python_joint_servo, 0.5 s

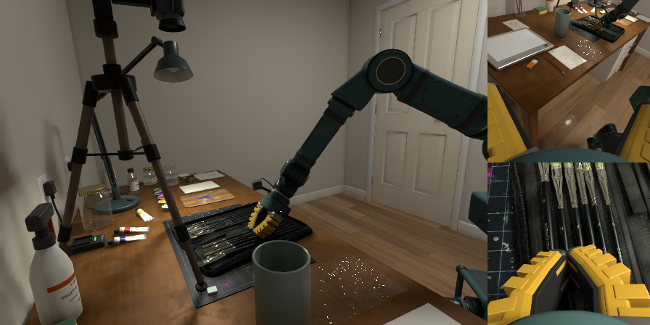R joints 79 33 -7 94 94 26 49, 210 -800 46, 47 -48 -74, -65 -76 8, 0. L joints 0 25 -6 100 54 80 57, 521 83 328, -12 -95 -30, -99 12 2, 87. Torso joints 10. Camera 825 -604 383, -92 -33 -21, -33 94 -6
right.servo_j([1.371, 0.568, -0.123, 1.637, 1.647, 0.450, 0.857])
right.gripper.move(0.000)
left.servo_j([-0.008, 0.438, -0.112, 1.741, 0.947, 1.400, 1.002])
left.gripper.move(0.087)
torso.move(0.010)

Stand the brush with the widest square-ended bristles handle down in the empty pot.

right.servo_j([1.374, 0.586, -0.120, 1.630, 1.670, 0.451, 0.832])
left.servo_j([-0.009, 0.439, -0.112, 1.741, 0.947, 1.399, 1.003])
